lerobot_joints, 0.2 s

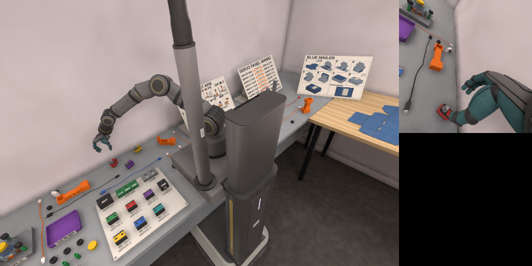R joints -21 52 32 75 -35 26 8, 485 418 160, 0 -2 -100, 60 80 -2, 48, tips 13 9 104, 20 70 105, 5 70 105. Torso joints 584. Base. Camera -442 403 785, 66 -43 -62, -62 -78 -11
{"j1.pos": -20.8, "j2.pos": 51.9, "j3.pos": 32.4, "j4.pos": 74.8, "j5.pos": -34.8, "j6.pos": 25.6, "j7.pos": 8.1, "grip.pos": 60, "thumb_x.pos": 13.0, "thumb_y.pos": 8.6, "thumb_z.pos": 104.3, "index_x.pos": 19.7, "index_y.pos": 69.6, "index_z.pos": 105.5, "middle_x.pos": 5.3, "middle_y.pos": 69.7, "middle_z.pos": 105.2, "t1.pos": 584.1, "forward.pos": 0.0, "left.pos": 0.0, "turn_left.pos": 0.0}

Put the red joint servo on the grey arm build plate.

{"j1.pos": -20.5, "j2.pos": 60.7, "j3.pos": 31.4, "j4.pos": 68.3, "j5.pos": -35.6, "j6.pos": 22.8, "j7.pos": 4.9, "grip.pos": 60, "thumb_x.pos": 12.8, "thumb_y.pos": 9.1, "thumb_z.pos": 104.8, "index_x.pos": 19.6, "index_y.pos": 69.6, "index_z.pos": 105.5, "middle_x.pos": 5.2, "middle_y.pos": 69.5, "middle_z.pos": 105.3, "t1.pos": 584.1, "forward.pos": 0.0, "left.pos": 0.0, "turn_left.pos": 0.0}
